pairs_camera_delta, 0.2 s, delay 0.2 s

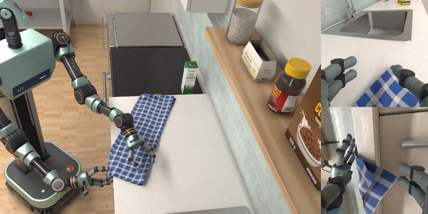R -254 327 1549, 97 -21 10, 8 70 71, 74, tips 0 -46 146, 12 45 147, -12 45 147. L -71 263 1481, 46 84 -29, -88 38 -30, 56, tips 0 37 145, 12 -36 147, -12 -36 147. Camera 2194, 9 -73 -68

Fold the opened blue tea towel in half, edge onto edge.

R: position x=+1 y=-5 z=-4 rotation rx=+0.1 ry=-0.6 rz=+0.7 grip=-12 thumb thumb_x=+0 thumb_y=+6 thumb_z=+0 index index_x=+0 index_y=-8 index_z=+0 middle middle_x=+0 middle_y=-7 middle_z=+0 | L: position x=+0 y=+0 z=+0 grip=+1 thumb thumb_x=+0 thumb_y=+0 thumb_z=+0 index index_x=+0 index_y=+0 index_z=+0 middle middle_x=+0 middle_y=+0 middle_z=+0
